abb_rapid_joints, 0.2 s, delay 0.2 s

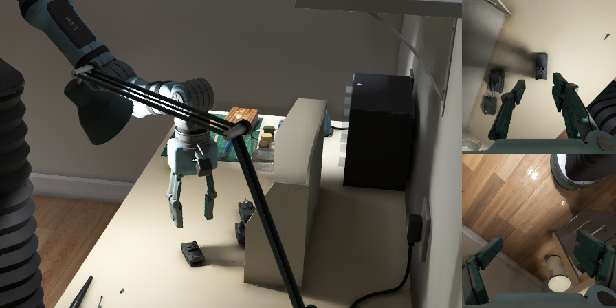R joints 31 24 82 22 -113 -3, 429 -354 100, 0 0 -100, 0 100 0, 120. L joints 39 18 67 15 -106 157, 470 342 88, 0 0 -100, -26 -96 0, 50. Torso joints 349. Camera 1554 -343 793, -74 53 -41, 57 82 2
T_ROB_R: MoveAbsJ [30.6,23.6,82.1,22.0,-113.3,-3.5], vmax, fine, tool0;
T_ROB_R: g_MoveTo 120.0;
T_ROB_L: MoveAbsJ [38.5,18.4,67.1,14.9,-106.3,157.3], vmax, fine, tool0;
T_ROB_L: g_MoveTo 50.4;
Set_torso [349.1];

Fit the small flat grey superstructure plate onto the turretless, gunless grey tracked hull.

Stop;
